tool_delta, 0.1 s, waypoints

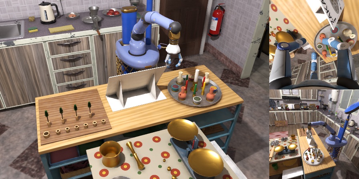R 247 862 1458, -1 100 -8, 71 6 70, 52, tips 0 -34 147, 29 17 146, -29 17 146. Base. Camera 1176, 0 59 81, 100 0 0

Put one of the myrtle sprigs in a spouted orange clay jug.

R508485493500501503501t500500499i500500500m501499500 B500501500
